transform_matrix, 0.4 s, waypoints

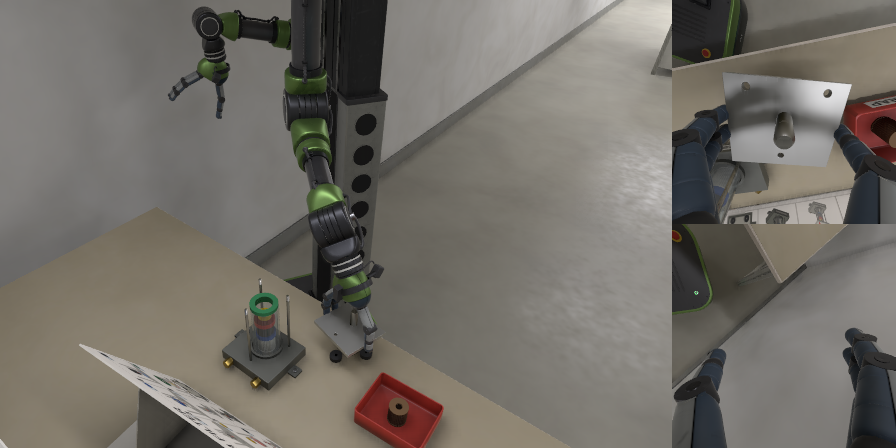R 270 -220 273, 52 0 -85, 85 0 52, 126, tips 0 -75 146, 12 74 147, -12 74 147. L 116 580 85, 0 1 -100, -26 97 1, 110, tips 0 63 146, 12 -64 147, -12 -64 147. Base. Camera 442 1222 882, -33 -73 -59, -92 38 4
right matrix: -0.002 0.852 0.524 0.270 1.000 0.003 -0.001 -0.220 -0.003 0.524 -0.852 0.273; gripper: 0.126; thumb: 0.000 -0.075 0.146; index: 0.012 0.074 0.147; middle: -0.012 0.074 0.147
left matrix: -0.966 -0.260 -0.004 0.116 -0.260 0.966 0.006 0.580 0.002 0.007 -1.000 0.085; gripper: 0.110; thumb: 0.000 0.063 0.146; index: 0.012 -0.064 0.147; middle: -0.012 -0.064 0.147
base: 0.000 0.000 0.000

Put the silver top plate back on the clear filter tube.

right matrix: -0.003 0.852 0.523 0.269 1.000 0.003 0.000 -0.220 -0.002 0.523 -0.852 0.273
left matrix: -0.960 -0.281 0.005 0.131 -0.281 0.960 0.006 0.575 -0.007 0.005 -1.000 0.207; gripper: 0.095; thumb: 0.000 0.034 0.147; index: 0.012 -0.039 0.149; middle: -0.012 -0.038 0.149
